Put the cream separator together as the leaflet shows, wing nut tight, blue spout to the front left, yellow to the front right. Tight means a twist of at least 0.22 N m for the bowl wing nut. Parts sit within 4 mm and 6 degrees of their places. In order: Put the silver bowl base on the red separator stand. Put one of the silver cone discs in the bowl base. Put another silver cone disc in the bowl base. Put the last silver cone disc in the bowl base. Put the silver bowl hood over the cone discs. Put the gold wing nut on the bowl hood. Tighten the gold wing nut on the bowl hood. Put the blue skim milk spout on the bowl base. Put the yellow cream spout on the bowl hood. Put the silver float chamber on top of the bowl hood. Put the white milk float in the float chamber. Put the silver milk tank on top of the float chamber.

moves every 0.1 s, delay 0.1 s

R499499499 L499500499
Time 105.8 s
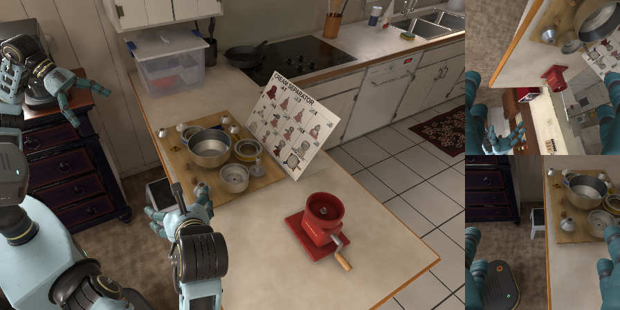C544 R472628343468553579592496540112t519434631i519566631m481566631r481434631e477667267 L393619430565574484550473582112t519566631i519434631m481434631r481566631e311639441

L499499499
R499496499e500496500 L499496499e500496500
R499491500e500491500 L498491500e500491500
R498486500e500486500 L498486500e500486500
R498481500e500481500 L498481500e500481500
R498476499e500477500 L499476499e501477500
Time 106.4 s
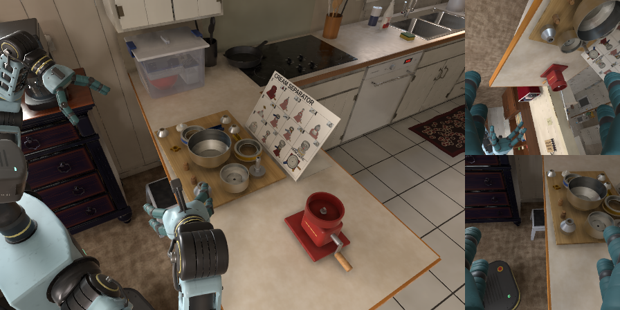C544 R472625343468553579592496540112t519434631i519566631m481566631r481434631e477664267 L393616430565574484550473582112t519566631i519434631m481434631r481566631e311637441

R499471499e499471499 L499471499e502473500
R499467499e498466498 L499467499e503470500
R499468500e499467499 L499468499e502470500
R499469500e499469499 L499469499e501471500
R498471500e500472500 L498472500e500472500
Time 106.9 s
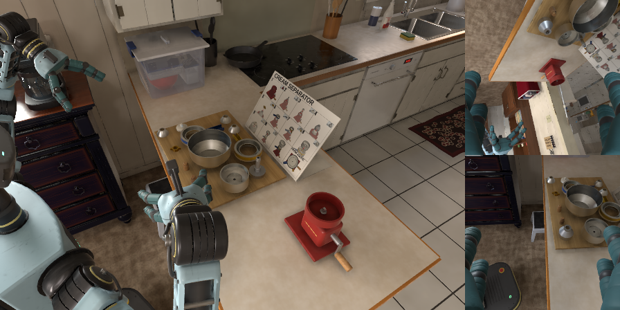C544 R472613343468553579592496540112t519434631i519566631m481566631r481434631e477652266 L393604430565574484550473582112t519566631i519434631m481434631r481566631e312626441

R499472499e500473500 L498472500e500473500
R499472499e500473500 L498472500e500473500
R499472499e500472500 L499472499e500472500
R498471499e500471500 L499471499e500472500
R498472499e500473500 L499472499e500472500
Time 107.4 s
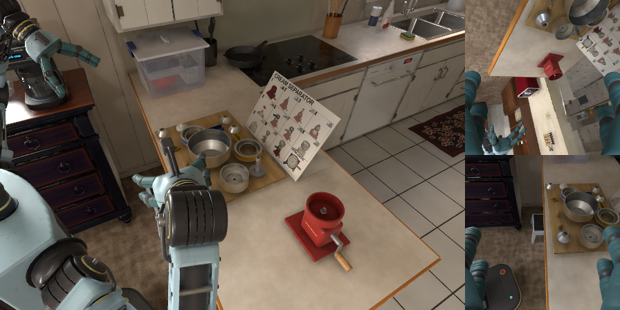C544 R472601343468553579592496540112t519434631i519566631m481566631r481434631e477640266 L393592430565574484550473582112t519566631i519434631m481434631r481566631e312614441

R498471500e500472500 L499472499e500473500
R499473500e500473500 L499473499e500473500
R499473500e500474500 L498474500e500474500
R499474499e500475500 L498474500e500475500
R498474499e500475500 L498474500e500475500
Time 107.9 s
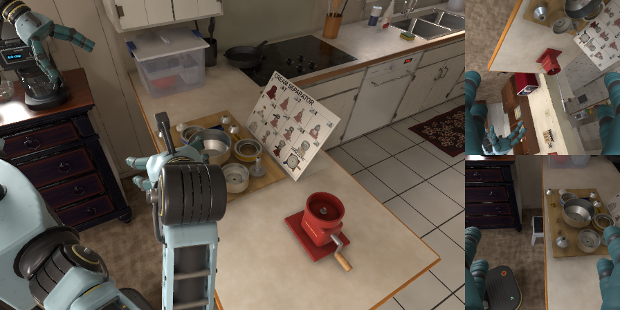C544 R472590343468553579592496540112t519434631i519566631m481566631r481434631e477629266 L393581430565574484550473582112t519566631i519434631m481434631r481566631e312602441

R498474499e500475500 L499474499e500475500
R499475499e500475500 L499475499e500475500
R499475499e500475500 L499475499e500476500
R499475500e500476500 L498476499e500476501
R498474500e500474500 L498474499e500475501
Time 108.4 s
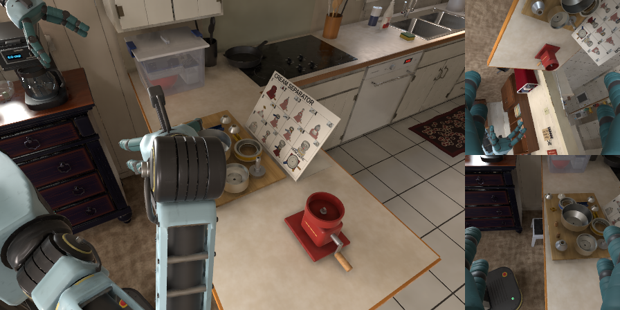C544 R472579343468553579592496540112t519434631i519566631m481566631r481434631e477619266 L393570430565574484550473582112t519566631i519434631m481434631r481566631e312592441

R498473500e500474500 L498473500e500473500
R498473499e500473500 L498473500e500473500
R499473499e500474500 L499473499e500473500
R499473499e500473500 L499473499e500473500
R499473499e500473500 L499473499e500473500
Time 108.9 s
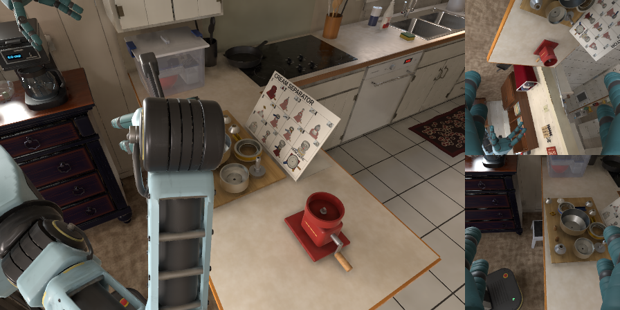C544 R472568343468553579592496540112t519434631i519566631m481566631r481434631e477608266 L393559430565574484550473582112t519566631i519434631m481434631r481566631e312581441

R498472499e500472500 L498472499e500473500
R498472499e500473500 L498473499e500473500
R498473500e500473500 L498473499e500474500
R498474500e500475500 L498475500e500475500
R499477500e501478501 L499477500e499477501
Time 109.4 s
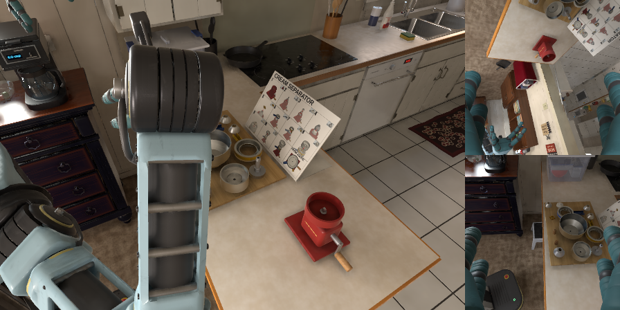C544 R472557343468553579592496540112t519434631i519566631m481566631r481434631e477596266 L393548430565574484550473582112t519566631i519434631m481434631r481566631e312570441

R499481499e502483503 L499481500e497479501
R499486499e502488502 L499486499e497484501
R498491499e501492501 L498491499
L498495499
hold
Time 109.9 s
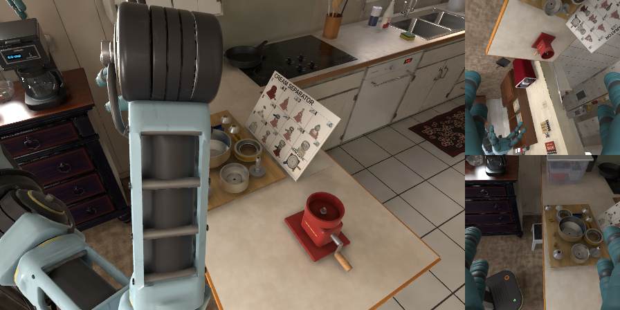C544 R472551343468553579592496540112t519434631i519566631m481566631r481434631e477590267 L393542430565574484550473582112t519566631i519434631m481434631r481566631e311562441

hold
hold
hold
B502501495
B506501487
B511502478
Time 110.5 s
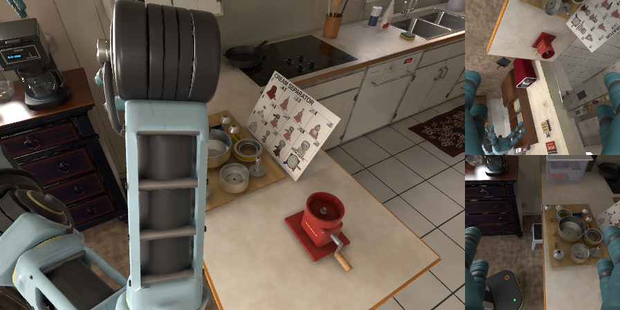C544 R472550342469553579592496539112t519434631i519566631m481566631r481434631e477589267 L394542430565574484551473582112t519566631i519434631m481434631r481566631e311561442

B516503469
B520505460
B524505453
B528505445
B531506438
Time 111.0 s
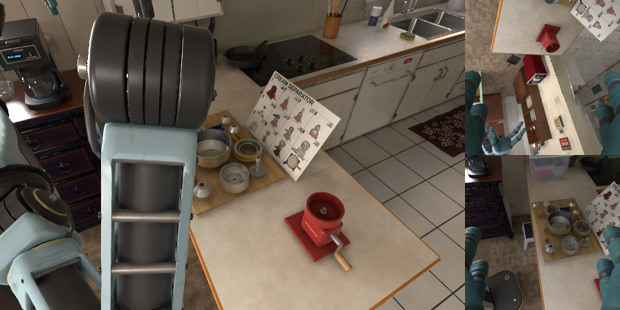C544 R477550337480553583597496526112t519434631i519566631m481566631r481434631e473589261 L413542434562574475562473574112t519566631i519434631m481434631r481566631e330561456

B534507432
B537507428
B539506424
B540506420
B541507418
